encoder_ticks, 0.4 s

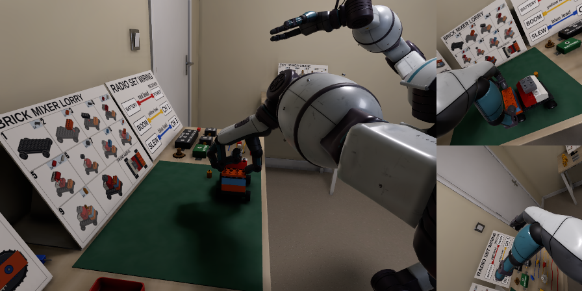R joints 112 120 -36 143 -115 75 -23, 482 -539 450, 97 7 -25, 1 -98 -22, 119, tips 21 -14 152, 30 130 154, 6 130 155. L joints 127 23 -86 113 56 -81 82, 697 -138 85, -2 -9 -100, -98 21 0, 33, tips 24 -21 139, 23 -94 140, 9 -55 81. Torso joints 269. Base. Camera 825 539 414, -11 -93 -35, -99 11 4
3319,3412,1644,3673,738,2904,1787,119,21,-14,152,30,130,154,6,130,155,3489,2312,1067,3334,2685,1122,2975,33,24,-21,139,23,-94,140,9,-55,81,269,0,0,2048

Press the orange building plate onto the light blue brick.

3318,3410,1644,3672,737,2904,1787,119,21,-14,152,30,130,154,6,130,155,3482,2312,1063,3334,2677,1125,2976,18,24,-25,138,24,-92,140,9,-55,81,269,0,0,2048
